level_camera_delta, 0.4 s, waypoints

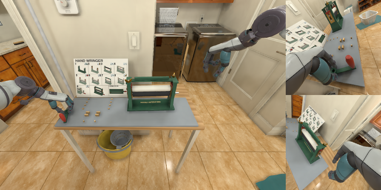R 346 264 532, 0 100 0, -45 0 89, 18, tips 21 31 153, 22 85 155, 9 54 92. L -512 553 538, 0 100 0, -85 0 -53, 15, tips 21 -40 153, 34 -76 155, 9 -76 154. Base. Head -4 38. Camera 592, 0 62 79, 100 0 0

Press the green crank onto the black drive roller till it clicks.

R500500500500501500499t500500500i500500500m500500500 L565457492499484499486t502478492i498512496m499508496 B500500500
